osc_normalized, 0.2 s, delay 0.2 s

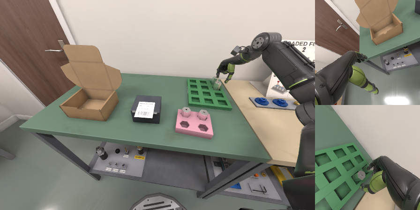R 601 -452 951, 0 0 -100, 99 11 0, 33, tips 15 14 124, 15 80 125, 6 44 74, -10 40 66, -21 39 60. L 281 423 1004, 0 0 -100, -100 0 0, 96, tips 15 12 123, 21 -106 124, 4 -106 125, -13 -107 122, -28 -104 102. Base. Head -8 41. Camera 104 -11 1232, 74 -10 -66, -14 -99 0

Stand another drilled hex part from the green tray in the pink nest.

[0.022, 0.022, -0.071, 0.000, 0.000, 0.021, 0.32, 0.000, 0.000, 0.000, 0.000, 0.000, 0.000, 0.000, 0.000, 0.000, 0.000, 0.000, 0.000, 0.000, 0.000, 0.000, 0.000, 0.000, 0.000, 0.000, 0.000, 0.000, -1.00, 0.000, 0.000, 0.000, 0.000, 0.000, 0.000, 0.000, 0.000, 0.000, 0.000, 0.000, 0.000, 0.000, 0.000, 0.000, 0.000, 0.000, 0.000, 0.000, 0.000]
